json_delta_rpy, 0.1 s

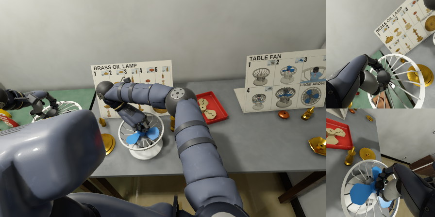R 478 33 159, 0 0 -100, -41 -91 0, 18, tips 11 30 124, 24 61 124, 7 65 124, -10 43 56, -22 42 51. L 451 370 287, 0 0 -100, -100 0 0, 32, tips 14 -21 124, 23 -68 126, 7 -68 125, -10 -43 56, -22 -42 51. Camera 28 -159 820, 64 12 -76, 8 -99 -8

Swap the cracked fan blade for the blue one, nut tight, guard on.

{"right": {"position": {"x": 0.3, "y": 0.3, "z": -0.4}, "rotation": {"roll": -0.1, "pitch": -0.1, "yaw": -5.9}, "grip": 0.03}, "left": {"position": {"x": 0.0, "y": 0.1, "z": 0.0}, "grip": 0.18}}
